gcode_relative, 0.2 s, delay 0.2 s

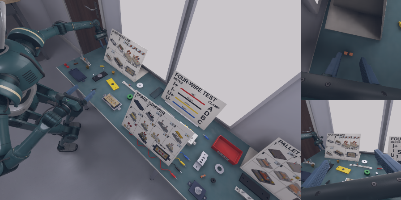R 436 -183 328, 54 84 -7, 84 -52 18, 110. L 467 592 70, 27 -34 -90, -76 -64 1, 44. Base. Camera 671 -707 953, 15 56 -81, 99 -13 9

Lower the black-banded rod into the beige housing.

T2 G91 G1 X1.1 Y0.2 Z-3.2 A0.0 B0.1 C0.4 S43.7
